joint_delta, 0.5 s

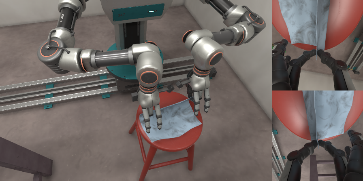R joints 76 21 -76 98 75 -100 67, 611 -79 526, 5 0 -100, 99 12 5, 0, tips 0 -9 146, 23 78 145, 0 8 148, -23 78 145. L joints 73 29 -74 108 75 -102 82, 582 127 524, 6 1 -100, -99 -11 -6, 0, tips 0 8 147, 23 -78 145, 0 -9 148, -23 -78 145. Torso joints 266. Base. Camera 936 -194 1135, -58 13 -81, 22 98 0

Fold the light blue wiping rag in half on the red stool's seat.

R523381470188539528326500t500512495i500500500m500482492r500500500 L508422494242534524335500t500486493m500519492 B500500500
